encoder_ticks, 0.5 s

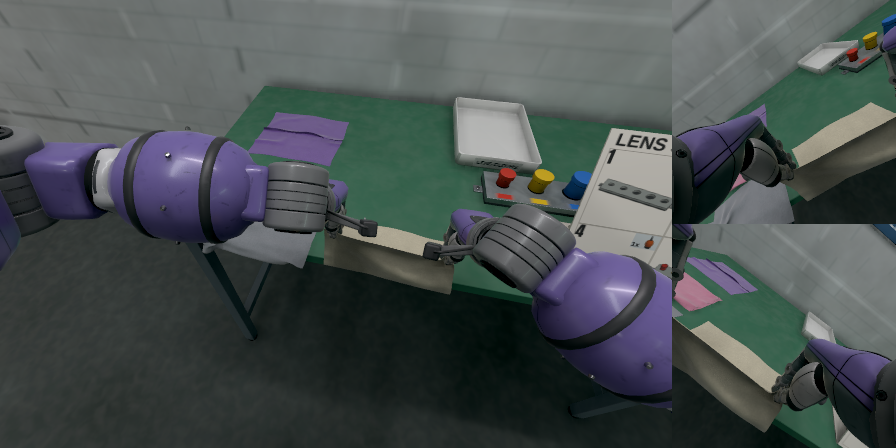R joints 54 39 -52 122 17 -87 59, 471 -118 98, 6 0 -100, 100 -1 6, 0, tips 17 42 124, 25 49 125, 6 46 125, -11 43 56. L joints 92 43 -93 122 30 -80 87, 474 91 118, 6 0 -100, -100 0 -6, 0, tips 16 -41 125, 24 -47 125, 6 -48 126, -10 -43 56. Torso joints 476. Base. Head 12 50. Camera 139 16 541, 63 13 -77, 21 -98 0
2665,2492,1457,3439,2243,1061,2718,0,17,42,124,25,49,125,6,46,125,-11,43,56,3091,2536,994,3438,2385,1142,3032,0,16,-41,125,24,-47,125,6,-48,126,-10,-43,56,476,0,0,2048,2184,2618

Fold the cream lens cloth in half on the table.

2706,2451,1465,3312,2306,1098,2661,1,22,84,96,15,26,113,3,25,110,-11,43,56,3110,2485,1001,3274,2475,1223,2943,0,21,-85,96,16,-27,113,3,-26,110,-10,-43,55,476,0,0,2048,2184,2617
